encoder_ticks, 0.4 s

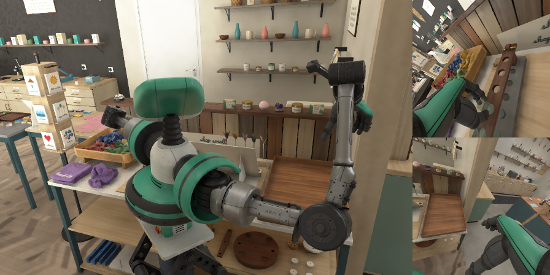R joints 87 69 -22 102 -86 114 -143, 361 -343 605, -1 26 -97, 100 0 -1, 96, tips 15 -12 123, 21 106 124, 4 106 125, -13 107 122, -28 104 102. L joints 65 111 -94 92 53 -51 90, 228 752 166, 0 4 -100, -8 -100 -4, 17, tips 14 -29 124, 24 -61 125, 6 -61 125, -10 -43 56, -22 -42 51. Torso joints 355. Base. Camera -322 -779 924, 47 79 -40, 85 -53 -5
3038,2838,1798,3214,1065,3347,420,96,15,-12,123,21,106,124,4,106,125,-13,107,122,-28,104,102,2784,3314,981,3092,2655,1464,3074,17,14,-29,124,24,-61,125,6,-61,125,-10,-43,56,-22,-42,51,355,0,0,2048

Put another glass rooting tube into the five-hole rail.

3038,2839,1798,3214,1065,3347,420,96,15,-12,123,21,106,124,4,106,125,-13,107,122,-28,104,102,2780,3306,970,3087,2648,1474,3087,2,16,-42,120,22,-50,122,6,-57,123,-10,-43,56,-21,-41,51,355,0,0,2048
